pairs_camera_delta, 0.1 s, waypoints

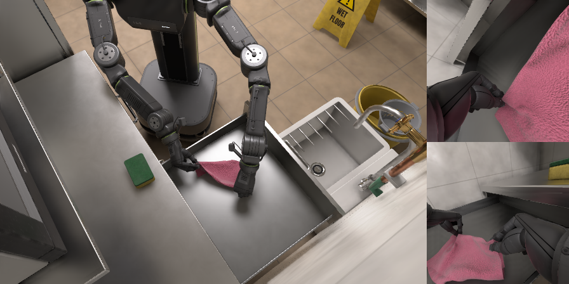R -61 84 1154, 77 45 45, -24 85 -46, 0, tips 13 32 106, 19 41 105, 7 41 107, -8 36 47, -18 35 43. L 101 174 1153, 15 51 85, 41 -81 41, 0, tips 12 -37 105, 22 -41 105, 5 -38 106, -8 -36 48, -18 -34 44. Camera 1141, 0 -43 -90

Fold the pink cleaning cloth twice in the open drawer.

R: position x=+3 y=-15 z=-25 rotation rx=+0.3 ry=-0.2 rz=+0.0 thumb thumb_x=+1 thumb_y=+21 thumb_z=-8 index index_x=-2 index_y=-8 index_z=-4 middle middle_x=-3 middle_y=-10 middle_z=-6 ring ring_x=+0 ring_y=-2 ring_z=+1 little little_x=+0 little_y=-1 little_z=+0 | L: position x=+9 y=-33 z=-28 rotation rx=+0.3 ry=-0.2 rz=-0.3 thumb thumb_x=+1 thumb_y=-11 thumb_z=-3 index index_x=-3 index_y=+6 index_z=-2 middle middle_x=-1 middle_y=+4 middle_z=-2 ring ring_x=+0 ring_y=-1 ring_z=-1 little little_x=+0 little_y=-1 little_z=-1
